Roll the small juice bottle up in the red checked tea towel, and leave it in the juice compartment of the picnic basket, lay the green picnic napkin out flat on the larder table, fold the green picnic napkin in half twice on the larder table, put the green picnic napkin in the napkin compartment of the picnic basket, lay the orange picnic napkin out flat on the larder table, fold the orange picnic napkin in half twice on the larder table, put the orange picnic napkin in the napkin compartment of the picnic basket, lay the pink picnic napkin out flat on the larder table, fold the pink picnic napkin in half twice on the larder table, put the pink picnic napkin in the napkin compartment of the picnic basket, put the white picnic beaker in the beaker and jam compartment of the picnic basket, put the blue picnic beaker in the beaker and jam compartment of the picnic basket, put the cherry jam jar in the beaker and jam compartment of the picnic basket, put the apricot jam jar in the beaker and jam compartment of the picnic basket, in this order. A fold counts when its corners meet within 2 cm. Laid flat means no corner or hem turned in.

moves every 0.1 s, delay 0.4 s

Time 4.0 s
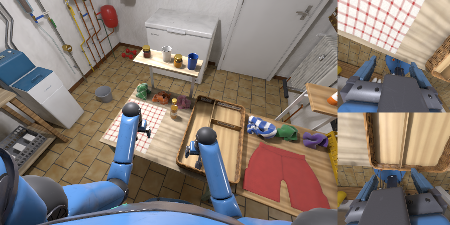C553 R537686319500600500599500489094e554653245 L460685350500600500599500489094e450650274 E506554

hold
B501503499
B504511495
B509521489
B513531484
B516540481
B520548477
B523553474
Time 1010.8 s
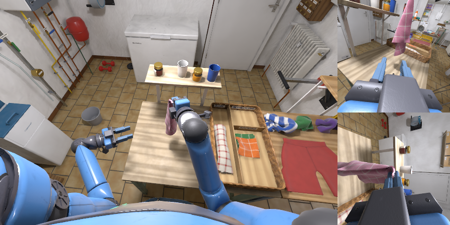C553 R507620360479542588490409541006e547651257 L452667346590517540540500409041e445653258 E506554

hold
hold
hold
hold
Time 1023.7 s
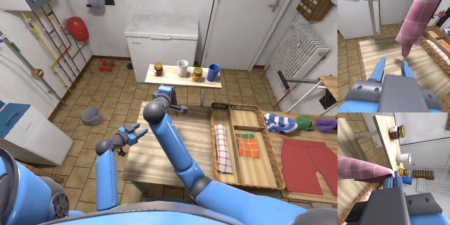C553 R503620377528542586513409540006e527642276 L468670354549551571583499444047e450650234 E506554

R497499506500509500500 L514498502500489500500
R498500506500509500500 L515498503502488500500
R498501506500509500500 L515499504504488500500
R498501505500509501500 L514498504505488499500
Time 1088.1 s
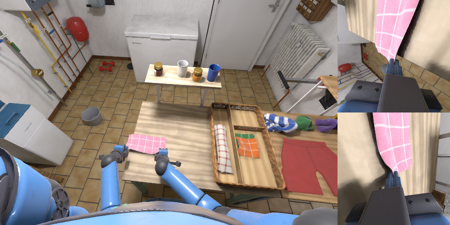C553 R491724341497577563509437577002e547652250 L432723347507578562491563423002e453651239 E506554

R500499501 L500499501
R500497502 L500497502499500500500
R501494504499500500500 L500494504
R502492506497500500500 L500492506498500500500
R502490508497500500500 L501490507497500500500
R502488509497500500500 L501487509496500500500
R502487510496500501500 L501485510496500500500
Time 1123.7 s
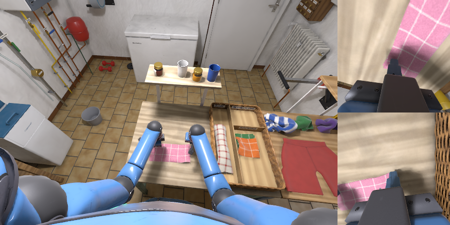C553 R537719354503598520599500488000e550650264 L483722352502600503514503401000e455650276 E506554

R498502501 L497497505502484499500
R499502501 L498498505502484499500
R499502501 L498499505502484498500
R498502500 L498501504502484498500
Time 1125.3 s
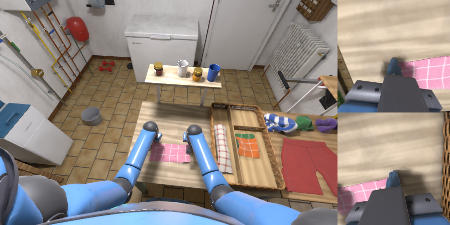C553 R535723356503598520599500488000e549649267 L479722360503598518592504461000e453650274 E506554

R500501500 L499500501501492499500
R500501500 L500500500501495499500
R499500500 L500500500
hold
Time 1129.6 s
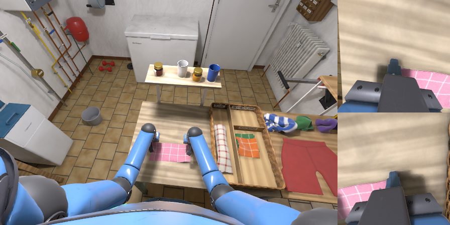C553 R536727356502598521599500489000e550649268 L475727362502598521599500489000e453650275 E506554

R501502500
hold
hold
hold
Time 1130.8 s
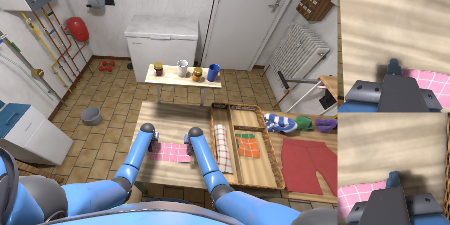C553 R537727356502598521599500489000e550649268 L474727362502598521599500489000e453650275 E506554

R500502500 L499502499
R499502500 L501503499
R498502500 L502503499
R497501500 L502502499
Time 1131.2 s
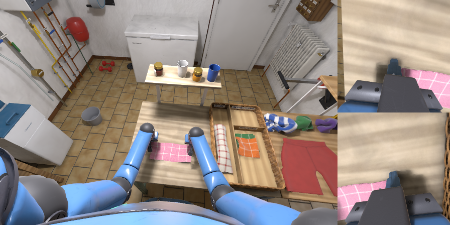C553 R538727356502598521599500489000e550649267 L473727363502598521599500489000e453650275 E506554

R497502500 L503502499
R497502501 L503502499
L503503499
R497501500
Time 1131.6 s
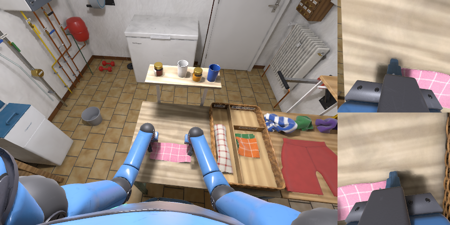C553 R537727356502598520599500489000e550649267 L473727362502598521599500489000e453650275 E506554

R497501500 L502502499
R497502501 L503502499
hold
hold
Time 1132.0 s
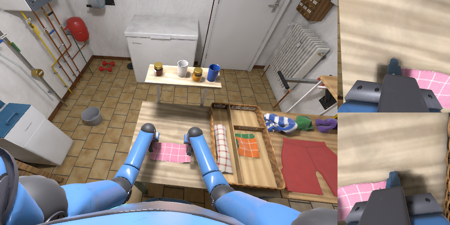C553 R536727356502598520599500489000e550649268 L475727362502598521599500489000e453650275 E506554

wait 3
R500501500
R500500501 L500501499
R500498501 L500499500
R500497500 L500498500
R499495500 L500496500
R499493500 L500494500
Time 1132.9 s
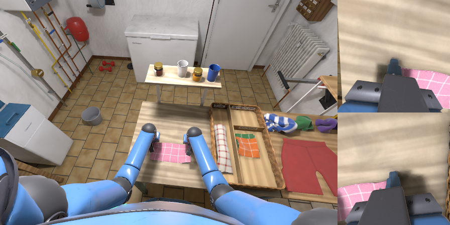C553 R535727356502598520599500489000e549649268 L475727362502598521599500489000e453650275 E506554

R500492499 L500491500
R500491499 L500490499
R500491500 L500491499
R500493500 L500493500
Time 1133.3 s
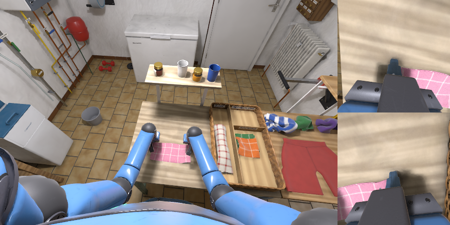C553 R535725356502598520599500489000e549649267 L476725362502598520599500489000e453650274 E506554

L500496501
R500499500 L500498501
hold
hold
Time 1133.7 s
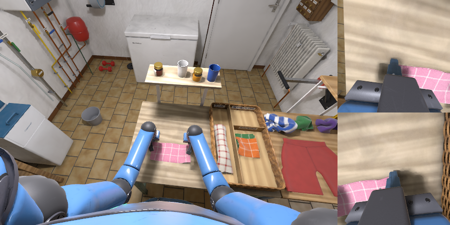C553 R535722355502598520599500489000e550649266 L476722361502598520599500489000e453650274 E506554

hold
L500500499
R501499499500499500500
R502498498501496501500 L501500497
R504498498501492501500 L503499496499500500500
R506498498501488501500 L504499494498500500500
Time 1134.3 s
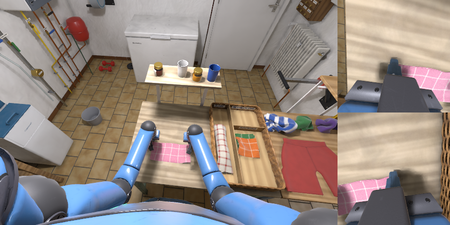C553 R535721356502598520599500489000e550649266 L476721362502598520599500489000e453650274 E506554

R508497498501486502500 L504499493498500500500
R509496497501484502500 L504499491497500500500
R509496496501483502500 L505499491497500500500
R509495496501483502500 L505499491497500501500
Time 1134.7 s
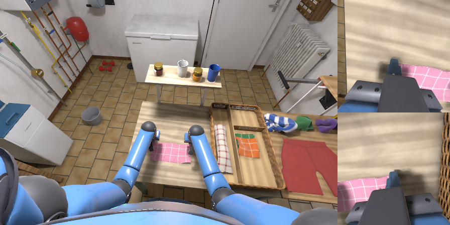C553 R536721355500598521600501496000e550650265 L476721361502598520599500489000e453651273 E506554

R509495497501483502500 L504500491497500501500
R509495497501483502500 L504500491497500500500
R509495496501484502500 L505500491497500500500
R508495496503484503500 L504500492
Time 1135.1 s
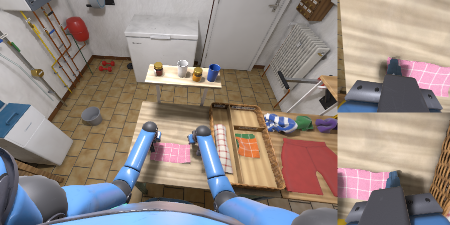C553 R540719354492597522598504520000e552651262 L478720357502599516599500489000e453651272 E506554

R508494495504484504500 L504501492498500500500
R507493494505484504500 L504503493497500500500
R505492494506485504500 L504504494497500500500
R505492494506485505500 L503503493497500500500
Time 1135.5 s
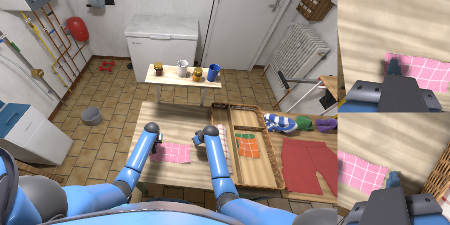C553 R544717352483596520589506544000e554651260 L480720353501599512599500489000e453651272 E506554

R505492494506484505500 L503503493497500500500
R505491494506485505500 L503504493497500500500
R504492494506485505500 L503503494498500501500
R504492494506485505500 L503503494498500501500
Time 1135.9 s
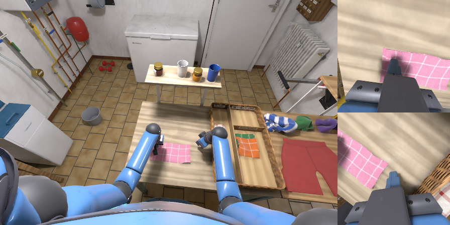C553 R546714350472593522575507565000e556651257 L482721350501600508599500489000e454651271 E506554

R504492494506486505500 L503503494498500500500
R504493495505489504500 L502503495498500500500
R503495496503492503500 L501502496498500500500
R501498498502495502500 L501501498
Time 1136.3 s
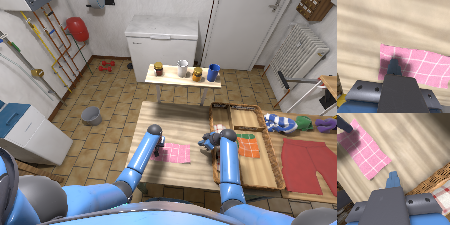C553 R548710347459588523557505582000e557652255 L483723347500600504599500489000e454651271 E506554

R500500499
hold
hold
hold
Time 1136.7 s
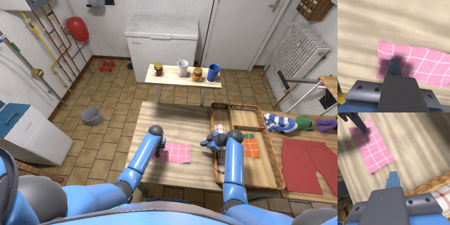C553 R550707345450584521542502591000e558652255 L484724345500600501599500489000e454651272 E506554

L500500500
L500501500
L500502500
L500503500
L500503500
L500502500
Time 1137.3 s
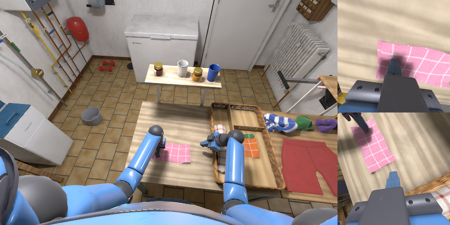C553 R550707345449583521540501592000e558652255 L484725345500600501599500489000e454651272 E506554

L500501499
hold
hold
hold
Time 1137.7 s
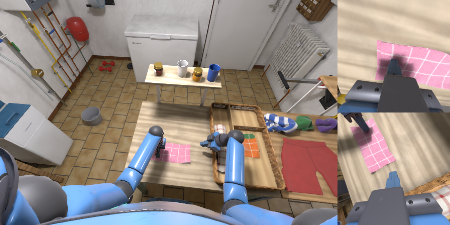C553 R550707345449583521540501592000e558652255 L484726345500600501599500489000e454651272 E506554

L500500500
L500501500
L500502500
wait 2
L500500500
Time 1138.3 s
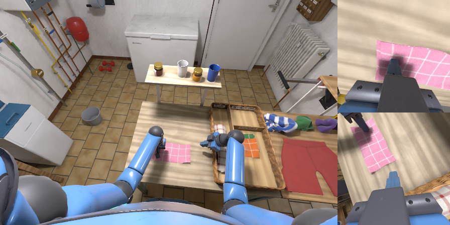C553 R550707345449583521540501592000e558652255 L484726345500600501599500489000e454651272 E506554

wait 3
L500500500
L499501500
L497501501
L494501502
L489502504
L485502506
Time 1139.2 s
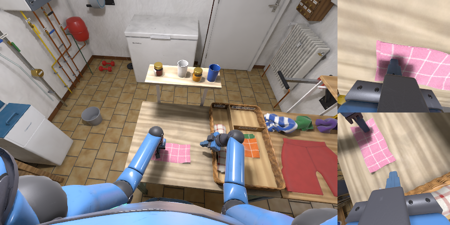C553 R550707345449583521540501592000e558652255 L484727345500600501599500489000e454651272 E506554

L483502506
L482502506
L481502506
L481502507
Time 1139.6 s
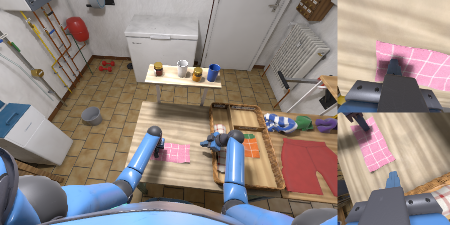C553 R550707345449583521540501592000e558652256 L481727346500600501599500489000e454651273 E506554

L480502507
L480501506
L480501506
L480502507
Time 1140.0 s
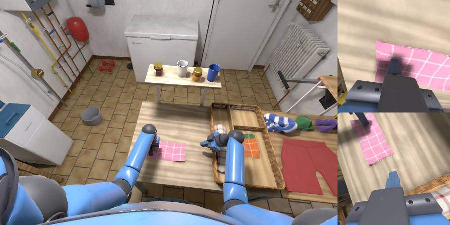C553 R550707345449583521540501592000e558652256 L474727349500600501599500489000e453651274 E506554

L481502507
L481501507
L480501507
L480502507
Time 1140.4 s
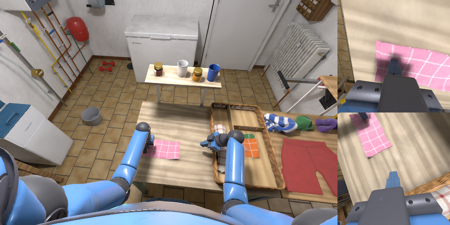C553 R550707345449583521540501592000e558652256 L465727352500600501599500489000e451650275 E506554

L481502507
L482501506
L482501506
L482502506
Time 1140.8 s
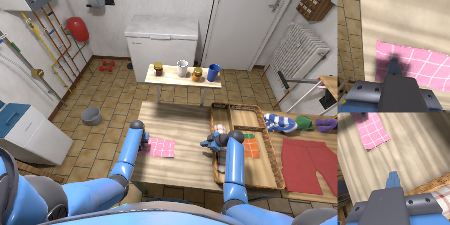C553 R550707345449583521540501592000e558652256 L456727356500600501599500489000e449649278 E506554

L484501506
L487501504
L491502503
L496501501
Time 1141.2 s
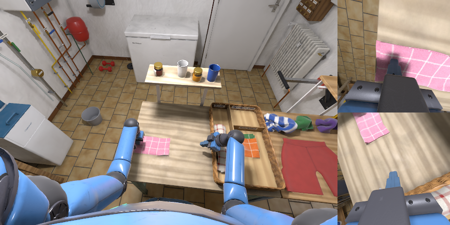C553 R550707345449583521540501592000e558652256 L449727358500600501599500489000e448649280 E506554

L498501500
hold
hold
hold
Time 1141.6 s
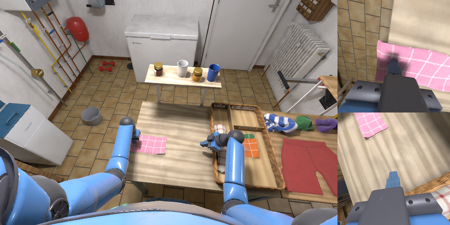C553 R550707345449583521540501592000e558652256 L444727360500600501599500489000e446648283 E506554

hold
L500500500
L500498500
L500496500
L499493499500499499500
L497491499500499497500
L493490500502500494500
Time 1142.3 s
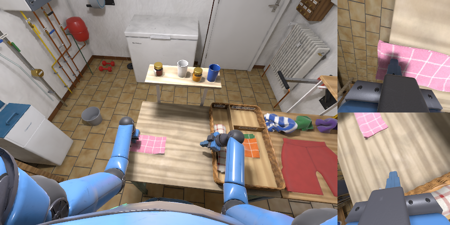C553 R550707345449583521540501592000e558652255 L443727360500600501599500489000e446648283 E506554

L489490499503500492500
L488491498503500491500
L489493498503500490500
L491494498502499492500
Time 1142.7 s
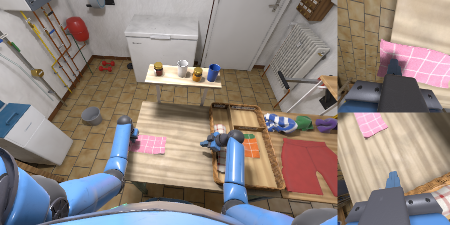C553 R550707345449583521540501592000e558652255 L442723360505600502599495490000e445649281 E506554

L494496499501499494500
L497498500501500497500
L498499500
hold
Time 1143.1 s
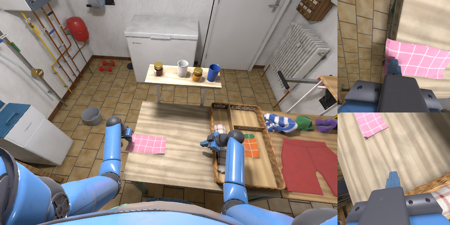C553 R550707345449583521540501592000e558652255 L437720360518598506598483490000e443649279 E506554

hold
hold
R500499500 L500499500
Re500503501 Le500503500
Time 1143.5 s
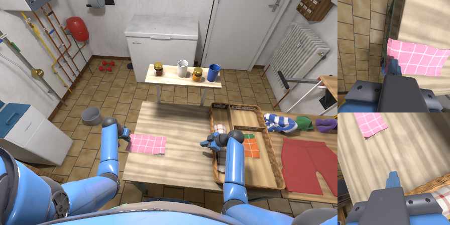C553 R550707345449583521540501592000e558652255 L436720359521598507597480490000e442649279 E506554

R500499500e500507500 Le500507499
Re500511500 Le500511499
Re500514500 Le500514499
Re500516500 L500499500e500517499
Re500518501 Le500518499
R500499500e500519502 Le500519499
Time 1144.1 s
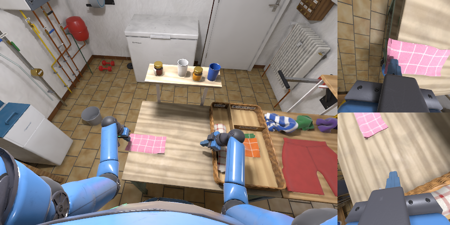C553 R550705345449583521540501592000e558651255 L436717360521598507597480490000e442649278 E506554

Re501519502 Le500520500
Re501519503 Le500520501
Re501519503 Le500519501
Re501518504 Le499518502
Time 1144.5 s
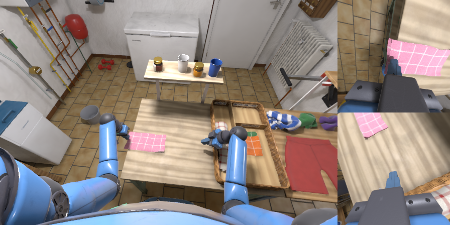C553 R550698345449584521540501592000e558651255 L436710360521598507597480490000e442648278 E506554

Re501516504 Le499516502
R500500500e501514503 Le499514502
Re501511503 Le499511502
Re501508502 L500501500e499508501
